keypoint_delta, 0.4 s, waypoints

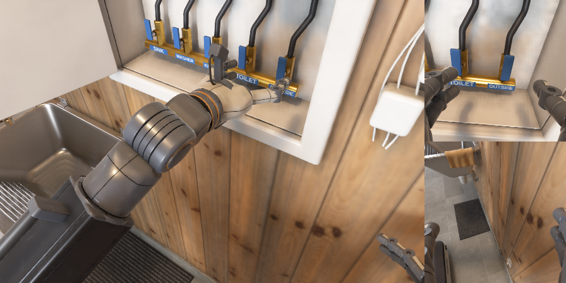R 232 503 196, -50 53 69, 79 -4 61, 126, tips 0 -75 146, 12 74 147, -12 74 147. L 67 290 454, 56 19 81, 83 -7 -56, 86, tips 0 53 146, 12 -50 147, -12 -50 148. Camera 1588, -2 70 71, 100 3 0

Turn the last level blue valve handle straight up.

R500500500500499500500499500 L459494472504500496494500503t500503499i500496499m500496499
